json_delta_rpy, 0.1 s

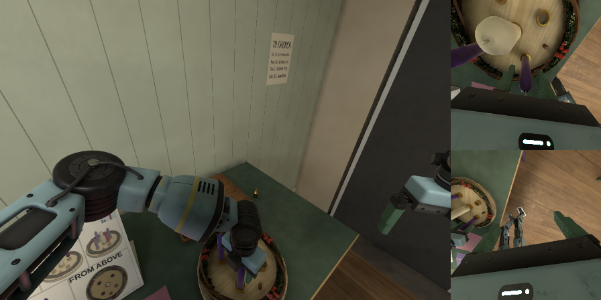R 327 -391 352, 0 0 -100, -30 -96 0, 110. L 368 -46 130, -1 -1 -100, -69 -72 1, 44. Base. Head 0 29. Camera 113 0 663, 88 0 -48, 0 -100 0

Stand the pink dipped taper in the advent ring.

{}
